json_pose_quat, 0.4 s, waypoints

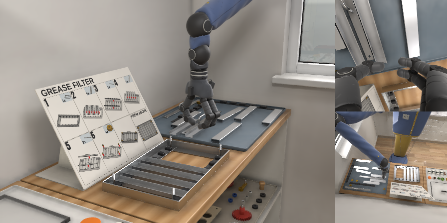R 697 -178 53, 0 0 -100, -97 23 0, 30, tips 0 -27 159, 15 26 160, -15 26 160. Base. Camera 56 973 488, 54 -80 -28, -83 -56 -1
{"arm": {"position": [0.697, -0.178, 0.053], "rotation": [0.002, -0.620, 0.784, 0.001], "gripper": 0.030, "thumb": [0.000, -0.027, 0.159], "index": [0.015, 0.026, 0.160], "middle": [-0.015, 0.026, 0.160]}, "base": [0.000, 0.000, 0.000]}

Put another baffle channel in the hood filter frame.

{"arm": {"position": [0.735, -0.292, 0.052], "rotation": [-0.001, -0.736, 0.677, 0.000], "thumb": [0.000, -0.027, 0.158], "index": [0.015, 0.025, 0.160], "middle": [-0.015, 0.025, 0.160]}}
